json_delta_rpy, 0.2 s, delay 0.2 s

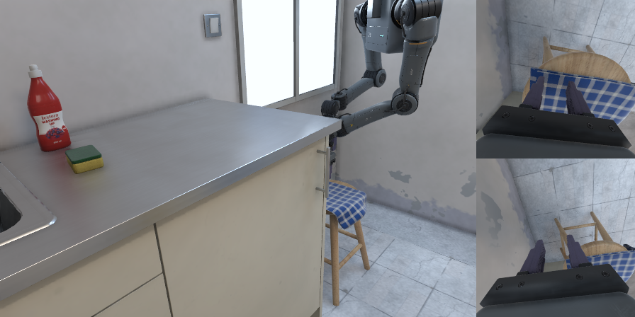R 239 -118 570, 0 0 -100, -71 71 0, 44. L 302 43 488, -1 1 -100, -69 72 1, 44. Base. Camera 688 1503 1203, 1 -93 -38, -100 1 -7

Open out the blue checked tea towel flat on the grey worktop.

{"left": {"position": {"x": 0.5, "y": -0.3, "z": -1.7}}}
